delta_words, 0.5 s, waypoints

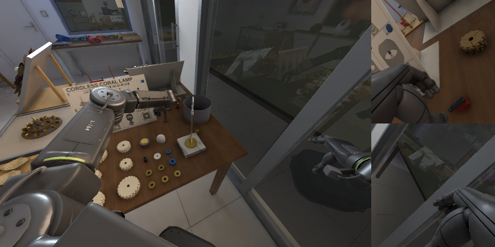R 408 343 213, 12 94 32, 33 -34 88, 81, tips 13 -10 103, 18 89 104, 3 90 105, -11 90 102, -24 88 86. L -149 517 602, 0 100 0, 78 0 -63, 31, tips 13 -18 104, 20 -61 105, 6 -61 105, -8 -34 55, -18 -34 49. Base. Camera 1316, 0 69 72, 100 0 0

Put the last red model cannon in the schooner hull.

R right 0 L right 14 down 41 away 15 ccw 1 open 1t500500500i500500500m499500500r500500500l500500499 B500500500
